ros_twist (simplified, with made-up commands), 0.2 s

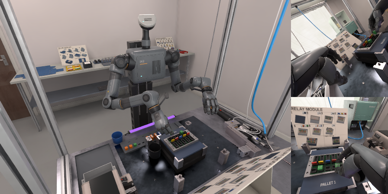R 595 -92 143, 13 50 -85, 92 -39 -9, 2, tips 16 33 123, 24 58 124, 6 45 64, -14 43 56. L 550 205 163, 42 -20 -88, -81 35 -47, 55, tips 17 -11 124, 27 -82 125, 6 -83 125, -16 -84 121. Base. Camera 1126 -445 692, -82 33 -47, 38 92 -3

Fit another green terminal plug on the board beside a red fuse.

right_twist: {linear: {x: 0.032, y: 0.040, z: -0.037}, angular: {x: 0.00, y: 0.00, z: 0.00}}
right_gripper: {position: 0.000}
right_thumb: {thumb_x: 0.002, thumb_y: 0.007, thumb_z: -0.003}
right_index: {index_x: 0.000, index_y: -0.008, index_z: -0.004}
right_middle: {middle_x: 0.000, middle_y: 0.000, middle_z: 0.000}
right_ring: {ring_x: 0.000, ring_y: 0.000, ring_z: 0.000}
left_twist: {linear: {x: 0.000, y: 0.000, z: 0.000}, angular: {x: 0.00, y: 0.00, z: 0.00}}
left_gripper: {position: 0.055}
left_thumb: {thumb_x: 0.000, thumb_y: 0.000, thumb_z: 0.000}
left_index: {index_x: 0.000, index_y: 0.000, index_z: 0.000}
left_middle: {middle_x: 0.000, middle_y: 0.000, middle_z: 0.000}
left_ring: {ring_x: 0.000, ring_y: 0.000, ring_z: 0.000}
cmd_vel: {linear: {x: 0.000, y: 0.000}, angular: {z: 0.00}}
